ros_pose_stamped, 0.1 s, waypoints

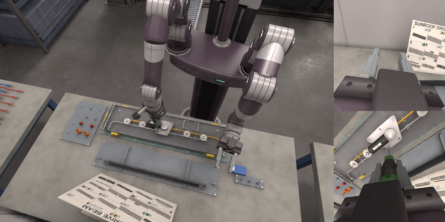R 420 -143 217, 0 0 -100, 25 97 -1, 31. L 506 214 219, 100 6 -7, 6 -100 0, 45. Base. Camera 768 104 1015, -44 -23 -87, -43 90 -2
right_pose: {position: {x: 0.4197, y: -0.1435, z: 0.2167}, orientation: {x: -0.124, y: -0.992, z: 0.002, w: 0.002}}
right_gripper: {position: 0.0314}
left_pose: {position: {x: 0.5058, y: 0.2139, z: 0.2192}, orientation: {x: -0.732, y: -0.020, z: -0.681, w: 0.020}}
left_gripper: {position: 0.0449}
base: {forward: 0.0000, left: 0.0000, turn_left: 0.000}

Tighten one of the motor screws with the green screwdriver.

right_pose: {position: {x: 0.4207, y: -0.1427, z: 0.2171}, orientation: {x: -0.108, y: -0.994, z: 0.002, w: 0.004}}
right_gripper: {position: 0.0002}
left_pose: {position: {x: 0.5056, y: 0.2138, z: 0.2192}, orientation: {x: -0.732, y: -0.021, z: -0.681, w: 0.020}}
base: {forward: 0.0001, left: 0.0011, turn_left: -0.001}
